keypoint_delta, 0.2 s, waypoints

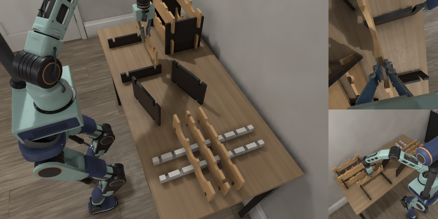R -95 775 1062, 0 100 0, -93 0 -36, 11. Base. Camera 1642, 1 80 60, 100 -1 0

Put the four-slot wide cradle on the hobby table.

R499507501490500496510500504 B500500500
